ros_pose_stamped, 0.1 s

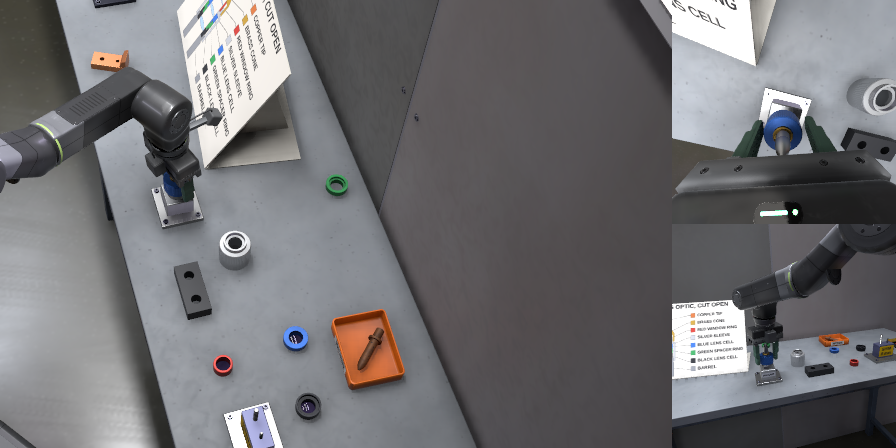R 578 382 80, 9 4 -100, 47 -88 1, 58. Camera 510 -647 1582, 19 51 -84, 98 -18 12
pose: {position: {x: 0.5777, y: 0.3823, z: 0.0805}, orientation: {x: -0.969, y: -0.244, z: -0.046, w: 0.009}}
gripper: {position: 0.0584}

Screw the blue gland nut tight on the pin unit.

pose: {position: {x: 0.5773, y: 0.3821, z: 0.0805}, orientation: {x: -0.969, y: -0.244, z: -0.032, w: 0.007}}
